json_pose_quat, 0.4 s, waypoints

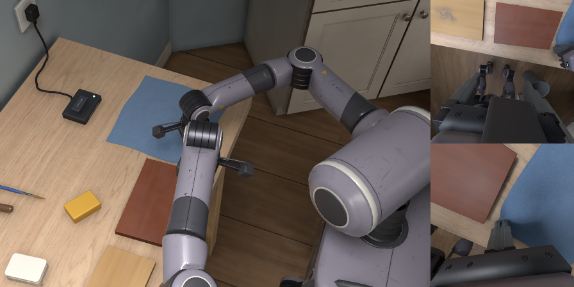R 491 -219 13, 0 0 -100, 67 -75 0, 2. L 403 -11 190, 0 0 -100, 0 -100 0, 94. Camera 217 584 1215, 16 -58 -80, -94 -34 6
{"right": {"position": [0.491, -0.219, 0.013], "rotation": [0.001, 0.934, 0.357, 0.001], "gripper": 0.002}, "left": {"position": [0.403, -0.011, 0.190], "rotation": [0.000, 1.000, 0.000, 0.000], "gripper": 0.094}}

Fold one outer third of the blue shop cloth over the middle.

{"right": {"position": [0.490, -0.219, 0.009], "rotation": [0.000, 0.934, 0.357, -0.001], "gripper": 0.005}}
